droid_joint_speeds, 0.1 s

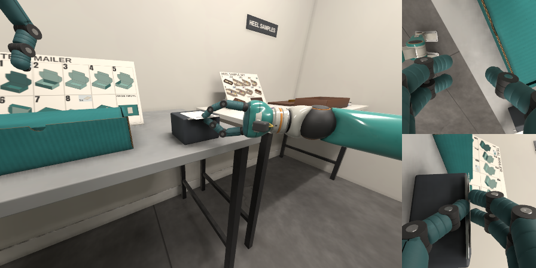R joints 53 51 -35 101 138 -30 -83, 535 -21 77, 27 96 -1, -1 1 100, 0, tips 0 -7 146, 12 7 147, -12 6 147. L joints 146 96 -100 127 -65 90 58, 387 270 191, 0 1 -100, 100 0 0, 35, tips 0 26 145, 12 -25 147, -12 -26 146. Torso joints 384. Base. Head 0 19. Camera 189 0 150, 95 0 -33, 0 -100 0

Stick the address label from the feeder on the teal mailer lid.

[0.00, 0.00, 0.00, 0.00, 0.00, 0.00, 0.00, 1.00, 0.000, 0.000, 0.000, 0.000, 0.000, 0.000, 0.000, 0.000, 0.000, 0.00, 0.00, 0.00, 0.00, 0.00, 0.00, 0.00, 0.72, 0.000, 0.000, 0.000, 0.000, 0.000, 0.000, 0.000, 0.000, 0.000, 0.000, 0.000, 0.000, 0.00, 0.00, 0.00]
